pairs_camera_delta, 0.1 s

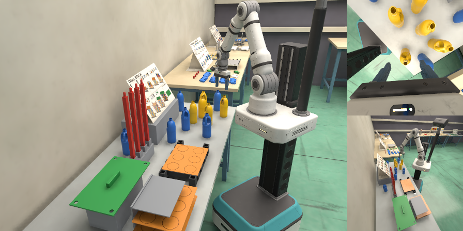R 338 -203 1823, 4 90 44, -61 -32 73, 80. Base. Camera 868, -5 -90 -43

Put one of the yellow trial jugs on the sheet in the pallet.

position x=+9 y=+6 z=+10 rotation rx=+0.3 ry=+8.3 rz=+3.9 | base forward=+0 left=+0 turn_left=+0.0
